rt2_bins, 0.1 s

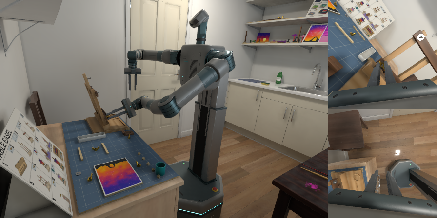R 392 -380 1016, 0 0 -100, -97 26 0, 30. L 667 -108 908, 96 0 -27, 24 -50 83, 14. Base. Camera 950 983 1324, -51 -80 -31, -85 52 5

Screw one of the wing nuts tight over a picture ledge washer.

0 128 128 128 128 128 128 196 128 128 128 128 129 128 199 128 128 128
